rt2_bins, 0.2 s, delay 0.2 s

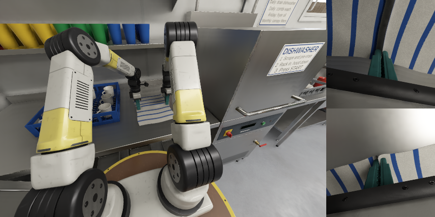R 650 -269 19, 2 0 -100, -100 0 -2, 4. L 646 -46 19, 2 0 -100, -100 0 -2, 3. Camera -50 -26 517, 77 -23 -60, -29 -96 0

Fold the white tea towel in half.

0 138 127 160 128 107 130 255 139 129 160 127 107 128 242
